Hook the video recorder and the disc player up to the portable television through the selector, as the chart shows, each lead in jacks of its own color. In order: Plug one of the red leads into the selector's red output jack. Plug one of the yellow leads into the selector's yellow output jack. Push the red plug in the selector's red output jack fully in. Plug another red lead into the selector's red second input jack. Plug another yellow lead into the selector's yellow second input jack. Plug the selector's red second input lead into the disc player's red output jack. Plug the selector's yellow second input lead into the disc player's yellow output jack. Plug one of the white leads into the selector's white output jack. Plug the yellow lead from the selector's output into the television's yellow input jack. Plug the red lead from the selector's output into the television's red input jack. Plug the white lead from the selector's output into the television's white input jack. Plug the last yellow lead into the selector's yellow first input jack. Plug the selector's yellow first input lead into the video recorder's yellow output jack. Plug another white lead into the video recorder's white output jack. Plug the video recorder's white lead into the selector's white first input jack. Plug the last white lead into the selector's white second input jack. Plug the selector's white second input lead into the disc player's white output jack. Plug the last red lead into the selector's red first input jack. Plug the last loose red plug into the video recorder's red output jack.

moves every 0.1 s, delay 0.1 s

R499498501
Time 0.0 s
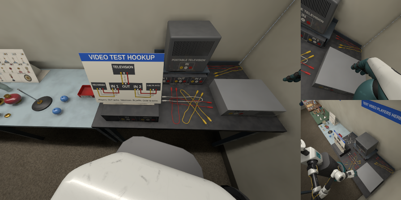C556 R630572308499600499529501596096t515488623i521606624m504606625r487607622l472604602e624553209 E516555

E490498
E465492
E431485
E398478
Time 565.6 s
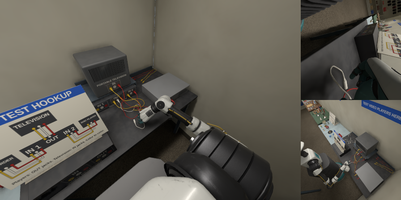C546 R487653349459583538433501426030t515516624i515578625m506544574r490540566l479539560e576614295 E462545

R487487496502513501500
R485492497503515502500
R484497496503516502500
R484498497503516502500
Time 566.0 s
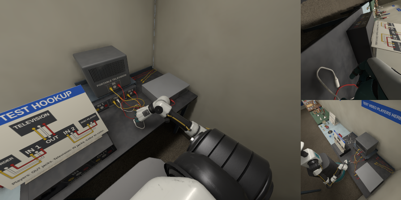C546 R482649348465581547421501439030t515516624i515578625m506544574r490540566l479539560e575618291 E462545

R484498497503516502500
R485498498503515501500
R486498497503514501500
R488498498502512501500
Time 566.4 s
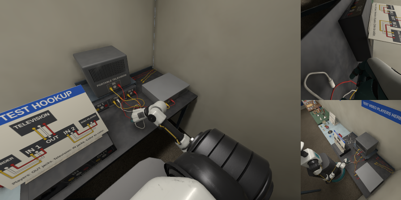C546 R476648348474579556410501457030t515516624i515578625m506544574r490540566l479539560e562629278 E462545

R490498498502509501500
R493498499501506500500
R496499499501503500500
hold
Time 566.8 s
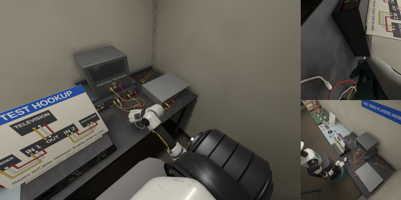C546 R474648348480578560405500468030t515516624i515578625m506544574r490540566l479539560e549634269 E462545

hold
hold
R495517504502501501500t500513500i500488500
R492533508503501501500
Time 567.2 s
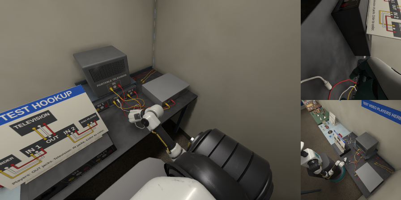C546 R473648348480577561405500468029t515516624i515577625m506544574r490540566l479539560e548634268 E462545

R494530507t500504500i500495500
R497512503502500500500t500505499i500495499m500500499r500500499l500500499
Rt500502500i500497500m500500501r500501500l500500499
Rt500504499i500495499m500500499
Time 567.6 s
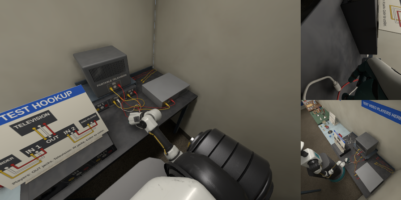C546 R472658350480575563405500469012t515528624i515566625m506543574r490540565l479539559e546635265 E462545

Rt501510497i502489497m500500497r500500498l500501498
R500502499500499500500t500503499i500497499m500501500r500499500l500500501
R502509499501498500500t500507499i500494499m500500499r500500498l500500499
R503515499502498500500t499497501i499504501m500500502r500500501l500500501
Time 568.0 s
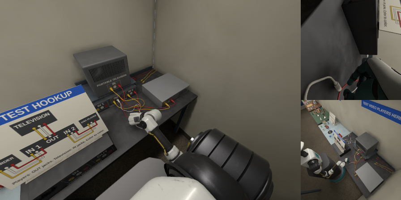C546 R472659350479575563405500468003t516534623i516560624m506544573r490540565l479539559e546635265 E462545

R502517499501498501500t500504499i501496499m500500499r500500499l500500499
R501513499t499494502i499506502m500500502r500500502l500500501
R500506499
Rt500494502i499506502
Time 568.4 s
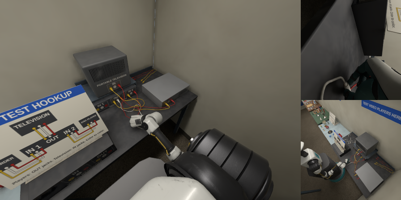C546 R473665350477574564406500466005t515533624i516561625m506543574r490540565l478539559e549634264 E462545

hold
Rt501497500
Ri500502500
hold
Rt500505500i500495500
Ri500495500
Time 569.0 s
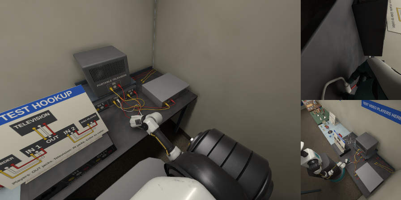C546 R473665350477574564406500466011t514528624i515564625m506544575r490540566l478539559e549634264 E462545

Rt501505500i501494500
Rt501505500i501493500
Rt500505500i501493500
Rt500505500i501491499
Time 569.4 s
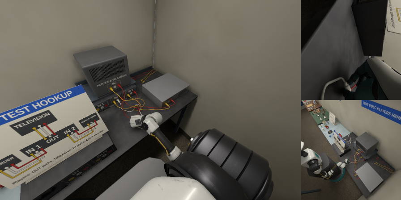C546 R472664350477574564406500466002t515535625i515559627m506544575r490540566l478539559e549634264 E462545

Rt500503499i501493498
Rt501508497i502488496m500500498r500500498l501500499
Rt502513495i503484494m500500497r500500497l501500497
Rm500500497r500500497
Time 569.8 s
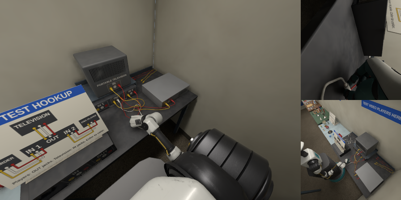C546 R473664350477574564406500466000t515535624i516558627m506544573r490540565l479539559e549634264 E462545

Rm500500497r500500497l501500497
Rm500500497r500500497
R500497500m500500497r500500497l500500498
R500490500500498499500m500500497r500500497l500500498
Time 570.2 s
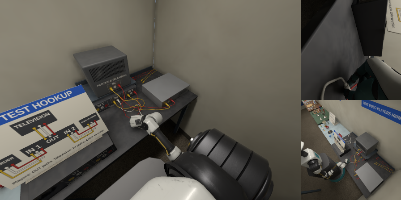C546 R472664350477574564406500466000t515536624i516557626m506544569r490540561l479539555e549634264 E462545

R500480501500497499500
R500471501501496500500t501509497i501490496m500500497r500501497l500501498
R500466502500495500500t501506498i501493497m500500497
R499463504500493500500m500501498r499502499
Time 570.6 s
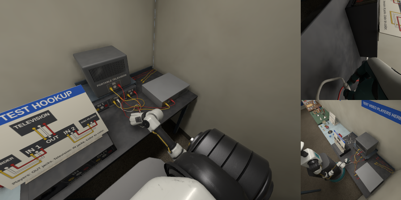C546 R473657350475574563407500462000t515535624i516557626m506544566r491541558l479540553e551634267 E462545

R498463508499492500500t501507498i501493498l500501500
R496464512499492499500m500500501
R494465516499492499500i501493498r500500501l500500501
R492467518499491499500
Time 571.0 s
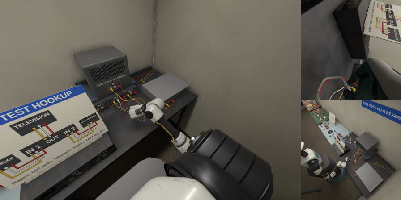C546 R472642354469574559412501453001t516535624i516557626m507544565r490542558l478541552e556630280 E462545

R490469520499491499500
R488470522499492500500
R486472523499493500500
R484475524499494500500
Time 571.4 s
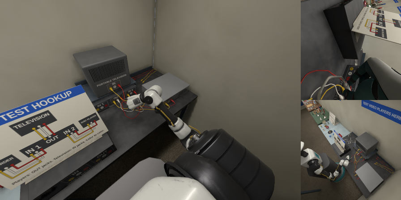C546 R468631362463575554418501443001t516535624i516557626m507544566r490542558l478541553e553625297 E462545

R480480525499495500500
R477486526500497500500
R476490527500498500500
R475492527
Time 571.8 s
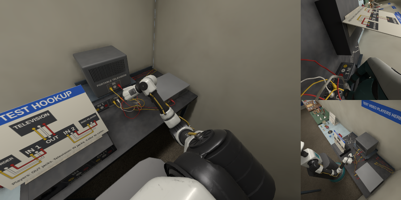C546 R460624372460576551421500438001t516535624i516557626m507544566r490542558l478541553e540621307 E462545

R476494527t500509497i501491497
R475497526t501510497i502490497m500500499r500501499l500501499
R476499526t501511497i502489496m500501498r500501498
R475501526501500500500t501512496i502487495l500501498
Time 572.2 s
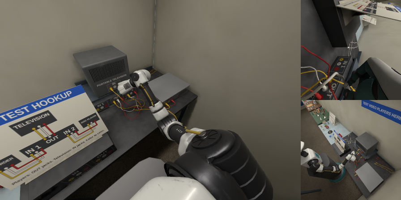C546 R450623384459576550422500437000t516535624i516557626m507544565r490542558l478541552e524616313 E462545

R477503524t501513496i502486495m500500498
R479505521m500500499
R484504516r500501499
R488502512
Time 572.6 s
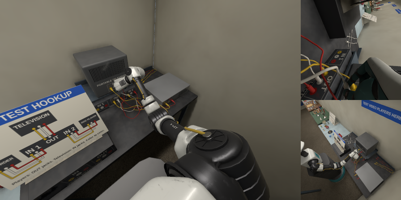C546 R442625394459576551422500437000t516535624i516557626m507545563r490543556l478542551e513609318 E462545

R493500508
Rt501509497i501491497
Rt501506498i501494498
R500498498m500499501r500499501l501499501
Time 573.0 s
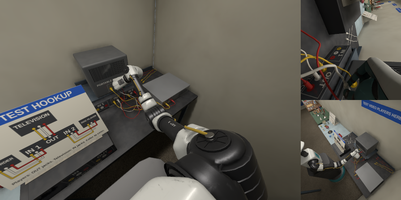C546 R439626397459576551422500437001t516535624i516557626m507545563r490543556l478542551e509605320 E462545

Rm500499502r500499502l501499502
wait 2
R500498498
R500498497
hold
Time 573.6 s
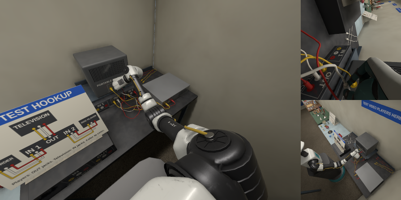C546 R439626397459576551422500437001t516535624i516557626m507544565r490542558l479541553e509605320 E462545

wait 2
R499498499
R498498501
R497498501
R497498501
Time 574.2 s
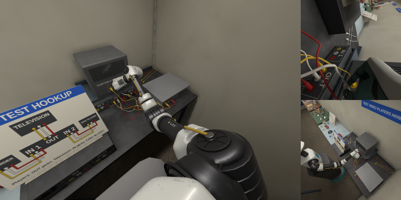C546 R439626397459576551422500437001t516535624i516557626m507544565r490542558l479541553e508605320 E462545

R497499501
R497499502
R497498501
R497498501
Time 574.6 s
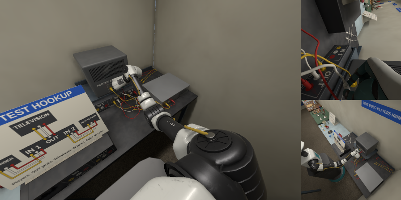C546 R438626398459576551422500437001t516535624i516557626m507544565r490542558l479541553e507603321 E462545

R497498501
R497499501
R498499501
R498498501
